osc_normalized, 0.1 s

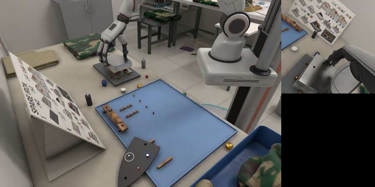R 656 55 91, 0 1 -100, 75 66 1, 101, tips 22 5 177, 34 129 178, 9 126 178, -15 61 79, -31 60 72. Base. Camera 439 945 551, 7 -79 -61, -100 -8 -2

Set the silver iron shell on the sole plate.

[0.000, 0.001, -0.012, 0.000, 0.000, 0.000, -0.27, 0.000, 0.000, 0.000, 0.000, 0.000, 0.000, 0.000, 0.000, 0.000, 0.000, 0.000, 0.000, 0.000, 0.000, 0.000, 0.000, 0.000, 0.000]
